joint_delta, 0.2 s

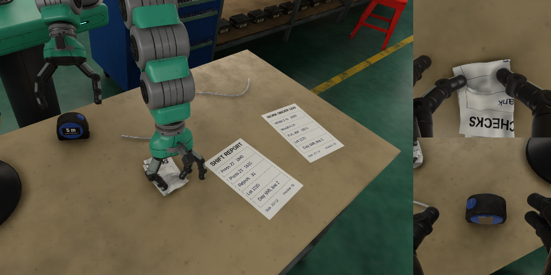R joints -42 7 14 37 71 -23 67, 516 -96 94, 64 -38 -67, -50 -86 2, 103, tips 0 -60 145, 12 59 146, -12 60 146. L joints -3 24 -11 8 4 22 95, 814 -37 18, 19 -2 -98, -33 -94 -5, 54, tips 0 25 145, 12 -66 147, -12 -26 146. Camera 1099 -372 602, -39 60 -70, 74 66 14

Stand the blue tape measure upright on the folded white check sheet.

R500501449498553530541501t500499500i500500500m500500500 L500501499501496498503501t500501501i500500500m500501500
